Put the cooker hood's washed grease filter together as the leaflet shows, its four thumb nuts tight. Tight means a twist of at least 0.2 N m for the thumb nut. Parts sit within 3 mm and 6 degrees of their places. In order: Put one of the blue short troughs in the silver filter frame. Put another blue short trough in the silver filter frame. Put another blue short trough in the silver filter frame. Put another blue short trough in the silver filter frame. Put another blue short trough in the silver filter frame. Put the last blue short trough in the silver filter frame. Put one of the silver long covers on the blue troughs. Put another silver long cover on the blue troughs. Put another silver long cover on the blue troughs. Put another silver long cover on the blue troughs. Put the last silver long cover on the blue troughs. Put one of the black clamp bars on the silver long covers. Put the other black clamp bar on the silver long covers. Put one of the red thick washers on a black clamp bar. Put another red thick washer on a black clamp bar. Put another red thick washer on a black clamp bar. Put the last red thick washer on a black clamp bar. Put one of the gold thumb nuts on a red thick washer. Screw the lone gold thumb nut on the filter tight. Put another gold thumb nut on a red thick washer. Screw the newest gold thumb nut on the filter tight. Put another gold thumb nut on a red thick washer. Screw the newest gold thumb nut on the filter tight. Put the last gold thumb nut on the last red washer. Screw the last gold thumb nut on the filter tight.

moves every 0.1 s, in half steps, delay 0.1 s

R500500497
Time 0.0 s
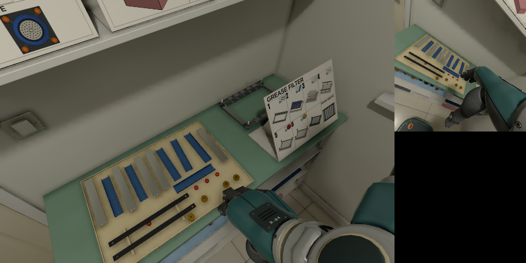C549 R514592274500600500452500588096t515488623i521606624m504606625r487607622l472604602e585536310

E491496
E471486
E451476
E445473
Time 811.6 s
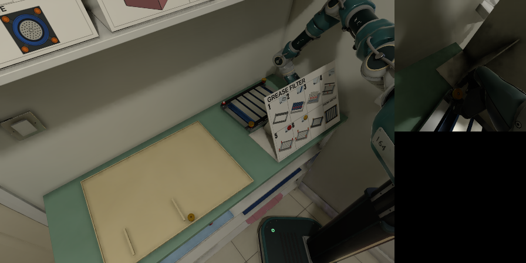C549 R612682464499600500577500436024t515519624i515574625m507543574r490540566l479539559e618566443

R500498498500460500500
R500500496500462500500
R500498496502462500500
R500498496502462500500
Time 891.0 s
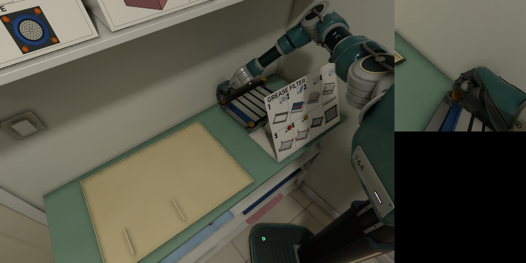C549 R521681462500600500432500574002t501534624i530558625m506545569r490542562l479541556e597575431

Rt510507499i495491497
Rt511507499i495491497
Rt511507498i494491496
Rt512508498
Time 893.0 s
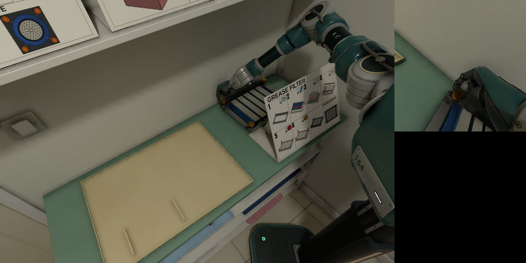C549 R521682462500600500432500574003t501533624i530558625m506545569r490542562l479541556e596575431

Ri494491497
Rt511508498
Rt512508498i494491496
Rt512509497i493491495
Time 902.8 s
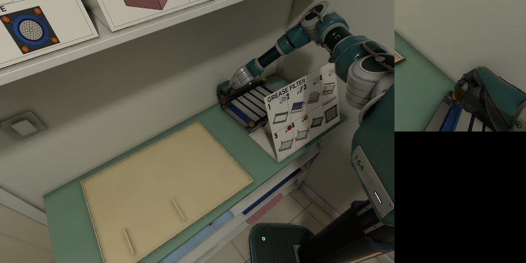C549 R521682462500600500432500574008t506530625i523561626m507544569r490542562l479540556e596575431

Rt511512497i495490497r500500501
Rt510513497
Rt505501500i498501500
Rt503498500i499503500
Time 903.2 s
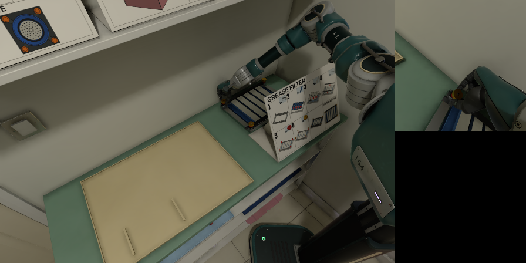C549 R521682462500600500432500574011t515528625i515564626m507544569r490542562l479540556e597575431

Rt502496499i500504499
Rt498497499i503503499
Rt490500500i509500500
Rt484505500i514496500
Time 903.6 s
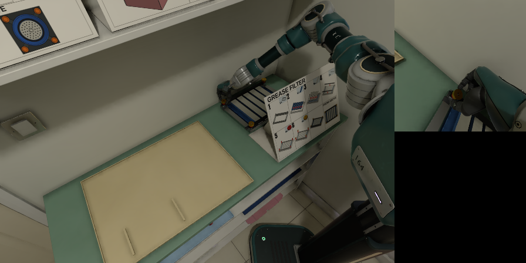C549 R521682462500600500432500574017t515524625i517568625m507545569r490542563l479540556e597575431

Rt485508500i514493500
Rt492509500i507492500
Rt501510500i499491499
Rt508512499i494488497
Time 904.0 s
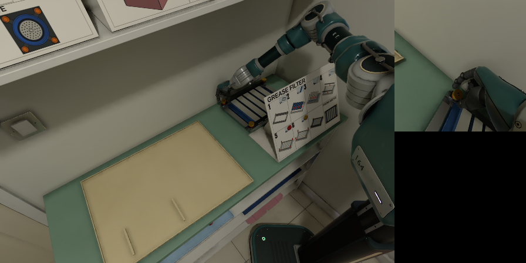C549 R521682462500600500432500574006t499532625i531560626m507545569r490542563l479540556e596575431

Rt510511499i494489497
Rt511507500i495492498
Rt511506499i494493497
Rt511507499i493493497
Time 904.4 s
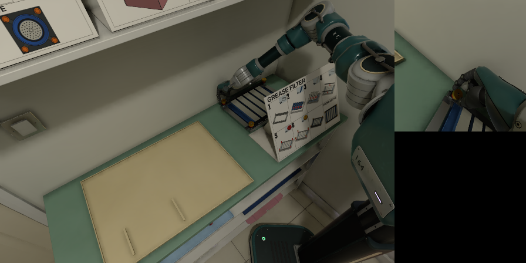C549 R521682462500600500432500574003t502533625i529558626m507545569r490542563l479540556e596575431

Rt512508498
Rt511509497i493492496
Rt512510497i494491497
Ri494490496
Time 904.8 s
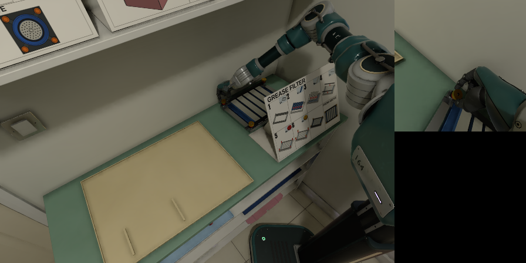C549 R521682463500600500432500574009t509530625i522562626m507545569r490542563l479540556e597575431

Rt509512497
Ri498489497
Rt503498499i498502500
Rt502495499i499505500
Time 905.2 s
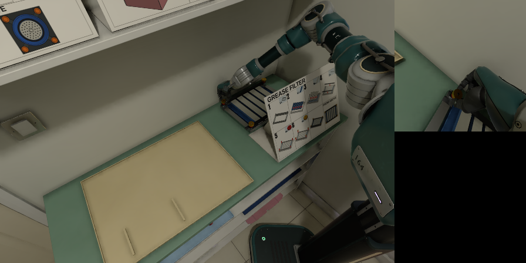C549 R521682463500600500432500574010t516529625i515564626m507545569r490542563l479540556e597575431

Rt499495500i500505500
R502500498t493498500i506502500
Rt486503500i512498500
Rt484507500i515493500
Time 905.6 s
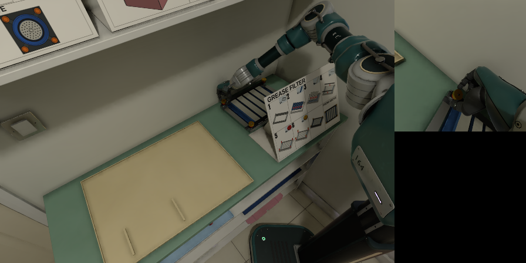C549 R521682462500600500432500574017t512524625i518568626m507545569r490542563l479540556e596575431

Rt489509500i511492500
Rt498510500i503491499
Rt507511499i496489498
Rt510512499i493488497
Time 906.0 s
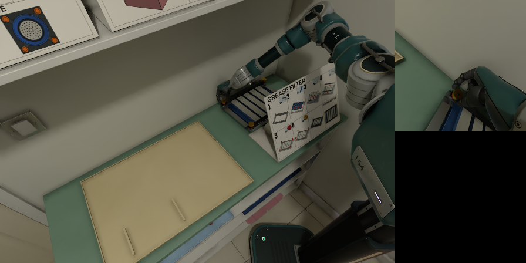C549 R521682462500600500432500574003t500534625i531558626m507545569r490542563l479540556e596575431

Rt510507500i494492498
Rt510506499i495493497
Rt511506499i495493497
Rt511507498i494493496
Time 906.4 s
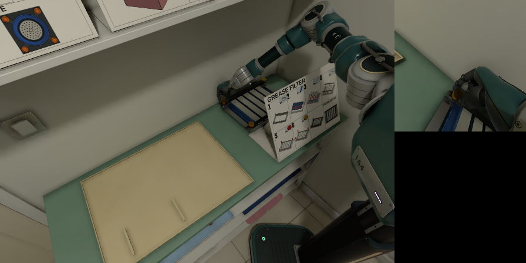C549 R521682462500600500432500574003t503533625i528558626m507545569r490542563l479540556e596575431

R502498496t511507497i493493496
Rt512508497i493492496
Rt512510497i494491497
Ri495490497
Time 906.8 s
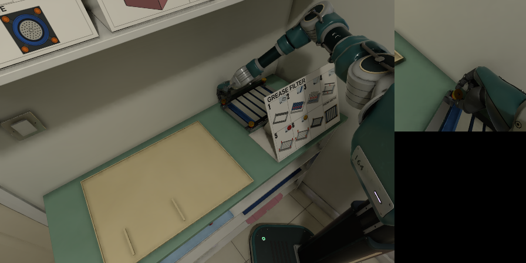C549 R521682463500600500432500574009t509529625i520562626m507545569r490542563l479540556e596575431

Rt509512497
Rt504499500i498501500
Rt502496500i499504500
Ri500505500
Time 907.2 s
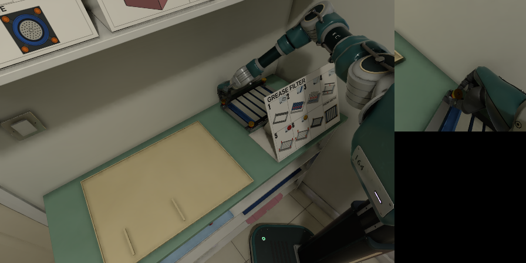C549 R521682462500600500432500574012t516527625i515565626m507545569r490542563l479540556e596575431

Rt496497500i504503500
Rt489501500i511499500
Rt484505500i514495500
Rt486508499i513492499
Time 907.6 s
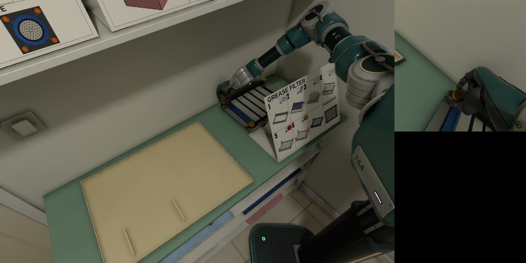C549 R521682462500600500432500574016t509525625i522567626m507545569r490542563l479540556e596575431

Rt494509499i505492499
Rt503510499i498490498
Rt509512499i494489497
Rt510507500i494491498
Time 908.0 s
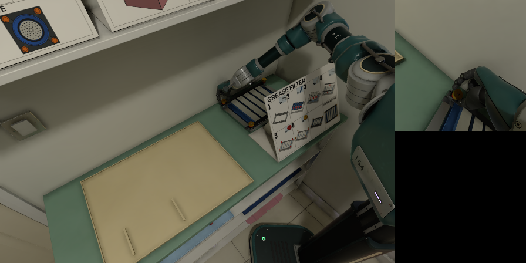C549 R521682462500600500432500574002t501534625i530558625m507545569r490542563l479540556e596575431

Rt510507500
Ri494492497
Rt511507499i494493497
Rt511507498i493493497
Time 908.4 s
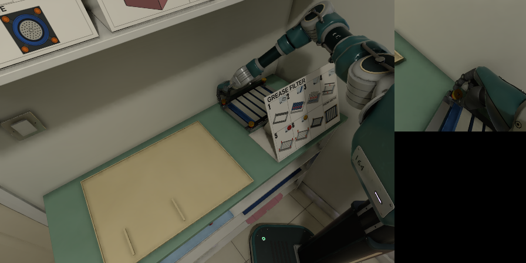C549 R521682462500600500432500574003t503533625i527559626m507545569r490542563l479540556e596575431

Rt512508497i493492496
Rt513509497i494491496
Rt512511497i495490497
Rt511512497
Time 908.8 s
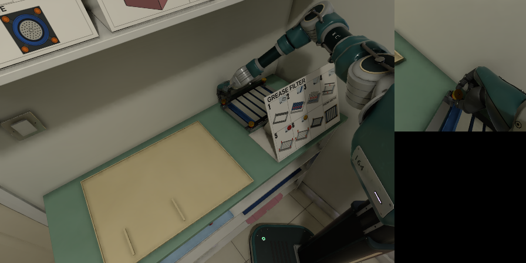C549 R521682462500600500432500574010t510528625i519563626m507545569r490542563l479540556e596575431

Rt506501500i497500500
Rt503498499i498502499
Rt502496499i499504499
Rt499497499i502503499
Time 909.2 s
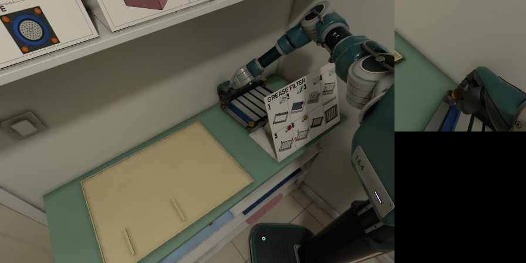C549 R521682462500600500432500574014t515526625i515566626m507545569r490542563l479540556e597575431

Rt492499500i508501500
Rt485504500i513496500
Rt484508500i514493500
Rt491509500i509492500
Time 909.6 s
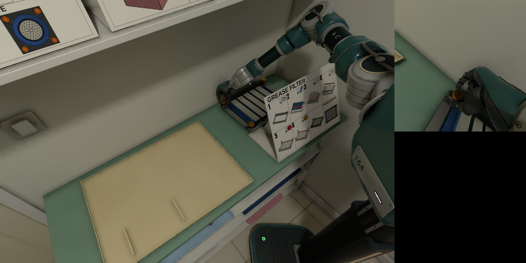C549 R521682462500600500432500574014t505526625i526566625m507545569r490542563l479540556e596575431

Rt500510500i501491499
Rt508511500i495489498
Rt509511499i493489497
Rt510507500i494492498
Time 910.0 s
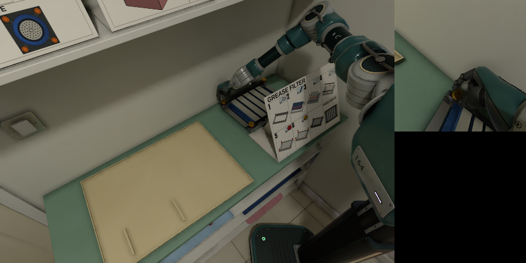C549 R521682462500600500432500574002t501534625i530558625m507545569r490542563l479540556e596575431

Rt510506499
Rt511507499i494492497
Rt511507498i493492496
Rt512508497i493492496
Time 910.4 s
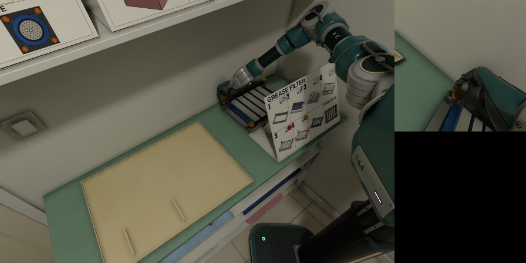C549 R521682462500600500432500574005t504532625i526560626m507545569r490542563l479540556e596575431

Rt512509497i494491496
Ri495490497
Rt509512497i496490497
hold
